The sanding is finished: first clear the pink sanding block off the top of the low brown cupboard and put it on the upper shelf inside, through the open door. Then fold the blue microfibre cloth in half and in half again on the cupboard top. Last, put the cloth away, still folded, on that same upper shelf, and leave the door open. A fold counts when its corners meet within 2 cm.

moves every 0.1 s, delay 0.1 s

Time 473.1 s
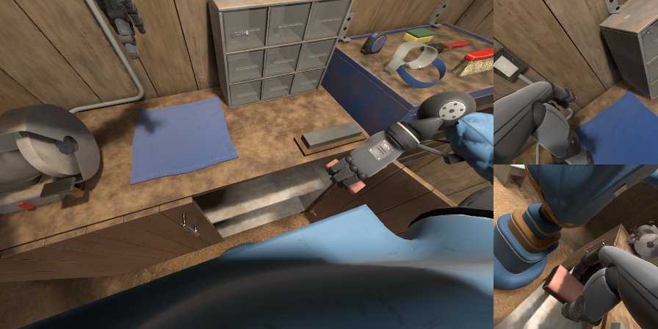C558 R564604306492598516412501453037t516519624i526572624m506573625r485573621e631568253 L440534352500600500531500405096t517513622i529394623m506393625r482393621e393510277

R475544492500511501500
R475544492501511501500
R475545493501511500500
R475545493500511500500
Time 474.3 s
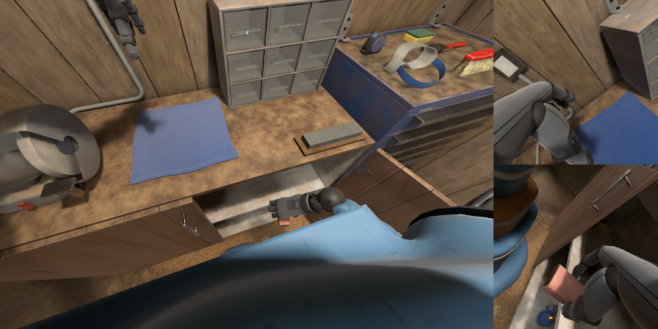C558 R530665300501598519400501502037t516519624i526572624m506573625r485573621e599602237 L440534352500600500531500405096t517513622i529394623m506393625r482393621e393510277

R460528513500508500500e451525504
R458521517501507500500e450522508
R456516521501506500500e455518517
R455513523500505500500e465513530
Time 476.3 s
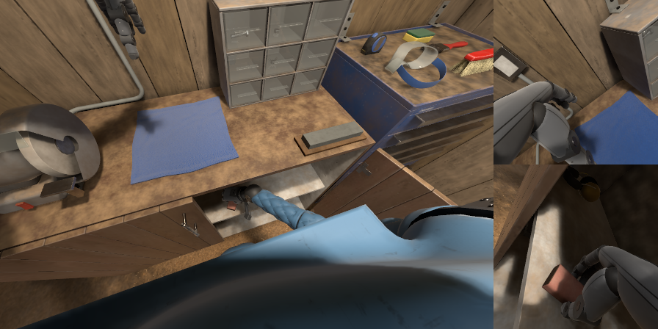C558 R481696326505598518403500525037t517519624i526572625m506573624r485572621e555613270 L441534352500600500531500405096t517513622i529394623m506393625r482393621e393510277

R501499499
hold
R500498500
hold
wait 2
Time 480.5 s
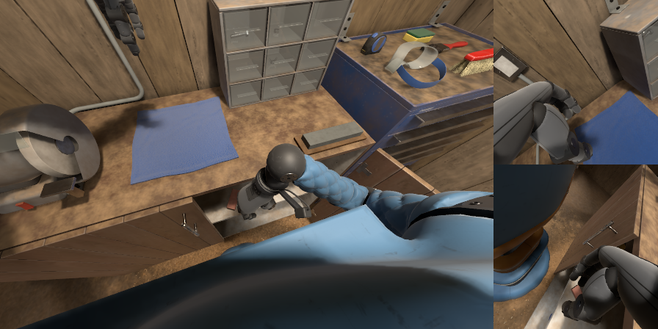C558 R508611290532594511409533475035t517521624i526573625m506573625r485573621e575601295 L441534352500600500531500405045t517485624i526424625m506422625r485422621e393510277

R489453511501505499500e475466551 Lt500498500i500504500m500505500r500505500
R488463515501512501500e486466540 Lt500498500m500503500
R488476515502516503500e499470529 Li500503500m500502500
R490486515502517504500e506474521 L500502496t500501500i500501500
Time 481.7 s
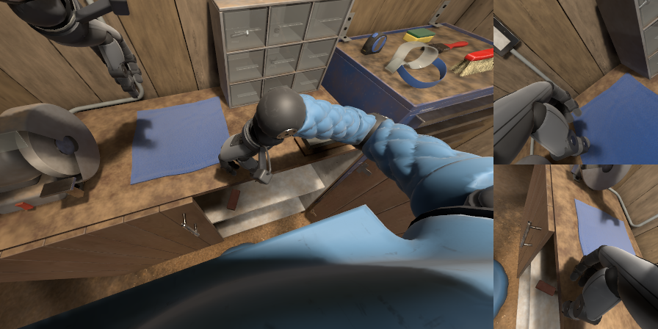C558 R495592309520598499412519543035t517521624i526573625m506573625r485573621e574572322 L434554337500600501530501405036t517480624i526427625m506428625r485427621e378521266

R492498513503517505500e499493504 L489531475501500501500
R493498513503517505500 L490532475
R493498513502518505500 L490532475
R492498513502518505500e493498502 L489532475
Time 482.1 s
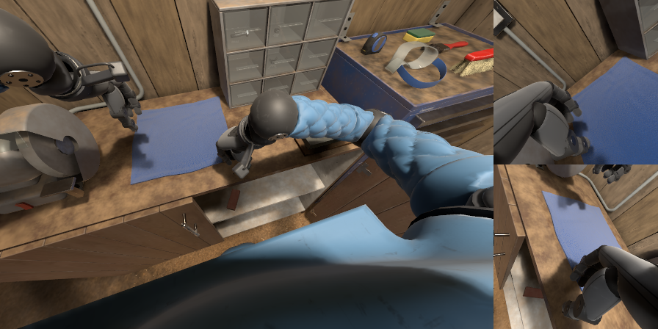C558 R491592315512599498426511566035t517521624i526573625m506573625r485573621e572571323 L429569326499600503530503405036t517480624i526427625m506428625r485427621e371529258

R492498512502517504500e494492505 L490531475500500500500
R493498513502517504500e493493504 L491531477501501500500
R493500513502518505500e492492505 L491531479
R492502513503518505500e491494505 L492531482
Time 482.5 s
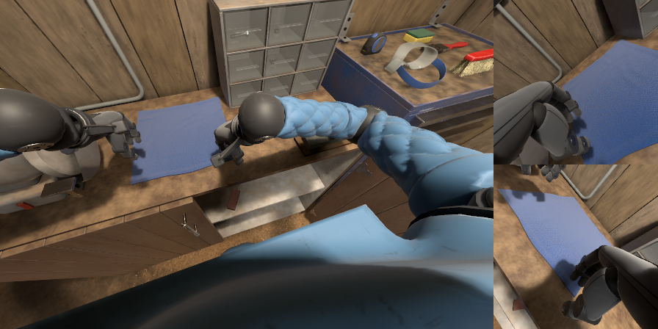C558 R487592321505600498446504584035t517521624i526573625m506573625r485573621e569567326 L424584316499600504529504404036t517480624i526427625m506428625r485427621e365537248

R491504514503517504500 L494529486
R490510513503515503500 L496526489
R490517512503512502500 L497524492
R493516509503507502500 L498518494
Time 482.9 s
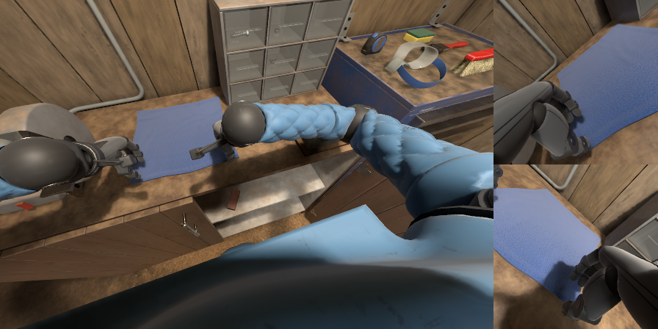C558 R482597328500600502467498595035t517521624i526573625m506573625r485573621e563570325 L422596311499600504529504404036t517480624i526427625m506428625r485427621e364543242

R496511504502504501500 L499511496
R499504501 L500504498
R500500500
hold
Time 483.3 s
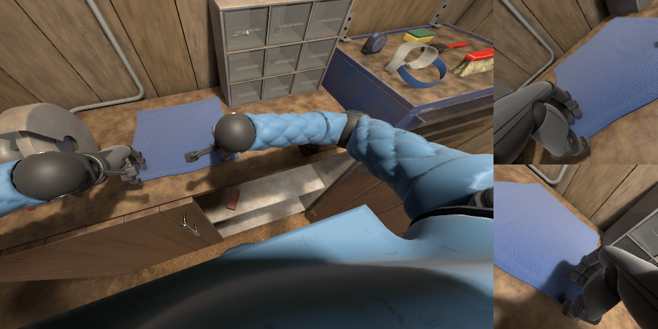C558 R481600329500600504471496596035t517521624i526573625m506573625r485573621e562571324 L421600310499600503529503404036t517480624i526427625m506428625r485427621e363545241

hold
R501499499
hold
hold
R501500500 L502497499
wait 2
R502503498500500501500 L501504499
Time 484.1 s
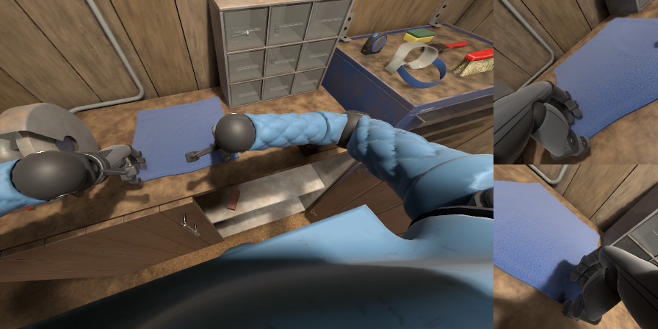C558 R481600329500600504471496596035t517521624i526573625m506573625r485573621e562572324 L422599310499600503529504404036t517480624i526427625m506428625r485427621e364544242

R503506498 L501509498e501503501
R503505498 L501508498e501501502
R502503499 L500504499
L500503499
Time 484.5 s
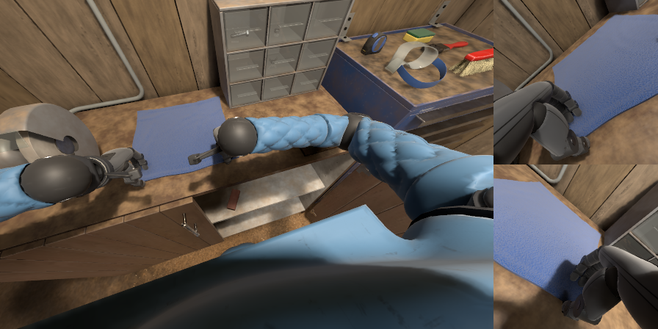C558 R481602329499600504471496596035t517521624i526573625m506573625r485573621e564573324 L422602310499600504529504404036t517480624i526427625m506428624r485427621e364545242

Lt499499500m500499500
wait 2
Rt500501500m500499500r500496500 Li500501500r500504500
R502503499t500508498i500496499m500497499r501494500 Lt500492499i500505499m500502500r501506500
Rt501515497i499492499m500495499 Lt501485497i499508498m500504499
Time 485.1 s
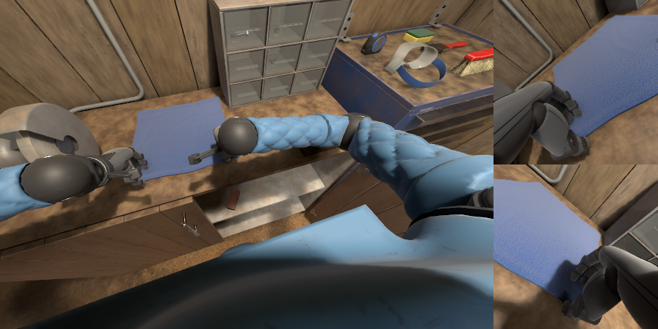C558 R481602329498600504471496596035t517521624i526573625m506573625r485571621e564573324 L422602311499600504529504404036t517480624i526428625m506428624r485429621e363545242

Rt501519495i499490498m500495498 Lt501480496i499510498m500505499
Rm500496499 Lt501484496i499509498m500505499r500502500
Rt501509498i499493499m500496500r500497500 Li499507499m500504500r500503500
Lt500495499i500506499m500504500r500504500
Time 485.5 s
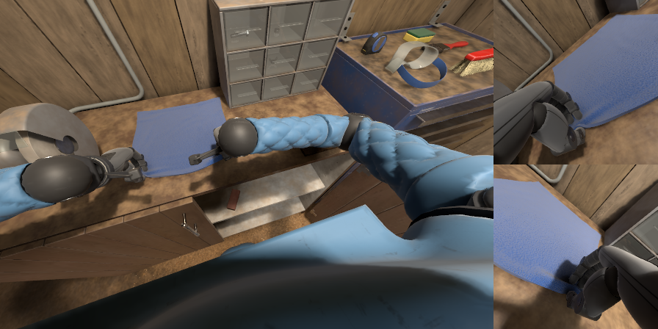C558 R482602329498600504471496596010t518539619i525564623m506567623r486567621e564573323 L422602311499600504529504404010t518461620i525437623m506433623r486434621e364545242

Rm500497500r500497500 Lt500500501i500503500
Rt500503500i500495499m500496500r500497500 Lt500497500i500504500m500503500r500503500
Rr500497500 Lr500503500
Rt500504499i500495499m500497500r500497500 Lt500495499i500506499m500504500r500503500
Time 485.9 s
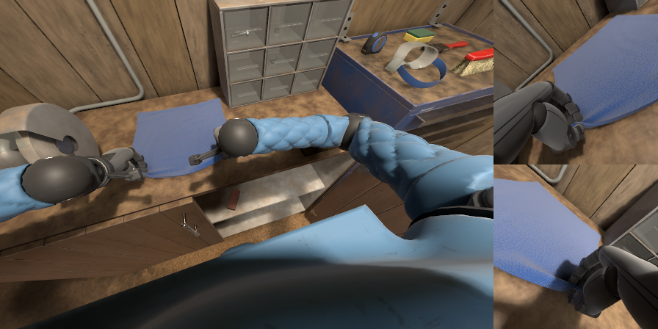C558 R482602329498600504471496596004t518542620i525561623m506564623r486563621e564573323 L422602311499600504529504404005t518459620i525440623m506437623r486438621e364545242

Rt500505499i500494499m500497500r500497500 Lt500495498m500504500r500503500
Rm500497500 Lt501494498i499506498r500503500
Rt500506498i499493498r500498500 Li499507498m500503500
Rt500507498m500496499r500498500 Lt501494498r500502500
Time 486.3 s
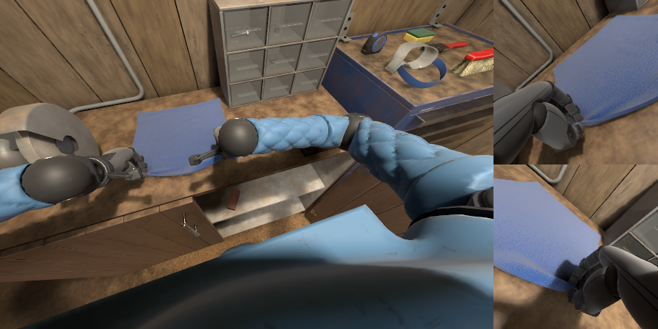C558 R482602329498600504471496596002t518542620i525561624m506561623r486560621e564573323 L422602311499600504529504404001t518458620i525441623m506440623r486442621e364545242

Ri499492498r500498500
Lt501493498i499508498m500503500r500502500
Rr500499500
Rt500508497m500496499r500499500 Lt501492498
Ri499492497r500499500 Li499509497m500503499r500501500
Lt501491497r500501500
Ri499491497r500499500 Lr500502500
Lm500503499
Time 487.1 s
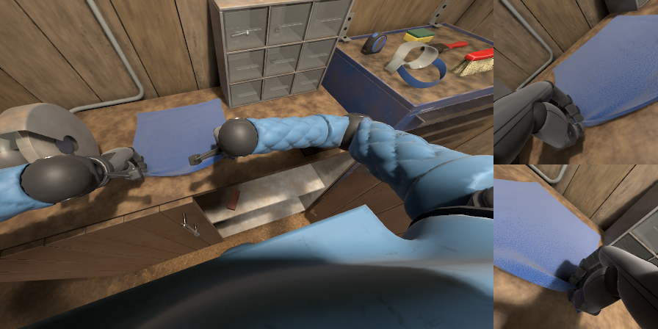C558 R481602329498600504471496596001t518542621i525560624m506560623r487557621e564573323 L422602311499600504529504404000t518458621i525441624m506442623r487445621e364545242

R502500498 L501501497
R502497497 L501497497
R502490496 L502490495
R502480494m500496499e497490505 L502481494i499510497
R503473491499500500500e495482508 L503474492m500503499
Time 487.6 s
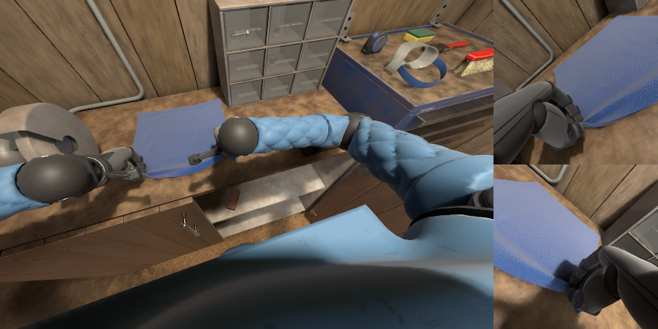C558 R482599328499600504471496596001t518542621i525560624m506560624r487556621e563571324 L422599309499600503529503404000t518458621i525441624m506442623r487446621e363543241

R503471489498500500500t501509497e495474512 L504471490498500500500t501490496
R504468487497500499500r500499500e494464515 L505469487496500499500m500503499
R506465485494500498500e494456515 L506465485494500498500
R506463481492500497500i499491497e495452514 L507463482492500498500m500503499
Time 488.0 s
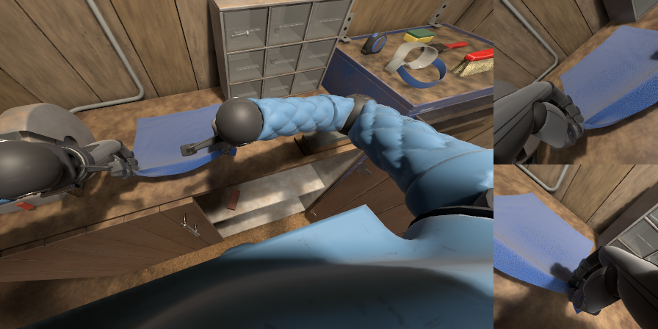C558 R483586323500600500471500596001t518542621i525560624m506559624r487556621e560556330 L424586304500600500529500404000t518458621i524442624m506443623r487446621e363536241

R507462480491500497500e496449510 L507463480491500498500r500501500
R507464480490500497500m500496498e499450506 L507464480491500497500i499510497
R506467481491499497500t501510496e501456503 L507467482491500497500m500503499
R505474485493499498500e502465500 L506474485492500498500t501489496
